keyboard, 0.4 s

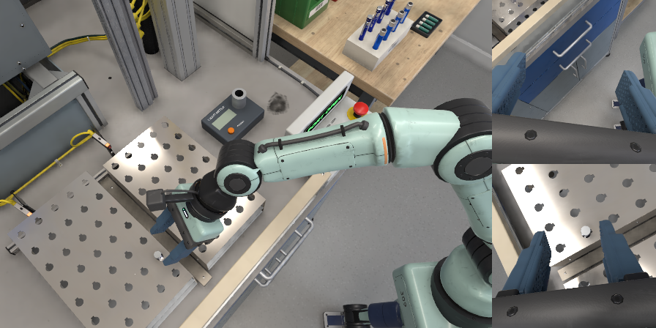R -121 611 148, -57 76 -31, -47 0 88, 52. L 204 490 -112, -10 63 77, 97 23 -7, 94. Camera 1675, 3 89 45, 100 -4 0

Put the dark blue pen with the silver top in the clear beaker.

R> a11 f16 s2 x11
